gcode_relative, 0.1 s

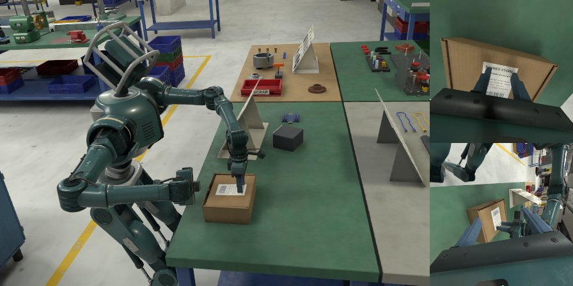R 341 -285 222, -9 88 -47, -10 46 88, 90. L 485 -99 96, 0 0 -100, -3 -100 0, 43. Base. Camera 693 -1423 986, -19 87 -46, 98 18 -8

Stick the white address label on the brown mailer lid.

T2 G91 G1 X-0.4 Y0.0 Z-3.6
